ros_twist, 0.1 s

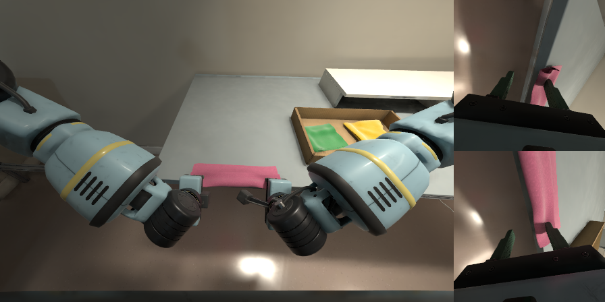R 437 -125 -8, 65 -4 -76, 75 -5 66, 63. L 448 82 -8, 65 -5 -76, 76 -5 65, 63. Base. Head 0 49. Camera 215 0 434, 66 0 -75, 0 -100 0

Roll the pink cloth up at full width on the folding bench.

right_twist: {linear: {x: 0.000, y: 0.000, z: 0.000}, angular: {x: 0.00, y: 0.00, z: 0.00}}
right_gripper: {position: 0.062}
left_twist: {linear: {x: 0.000, y: 0.000, z: 0.000}, angular: {x: 0.00, y: 0.00, z: 0.00}}
left_gripper: {position: 0.062}
cmd_vel: {linear: {x: 0.000, y: 0.000}, angular: {z: 0.00}}
head: {pan: 0.00, tilt: 0.00}
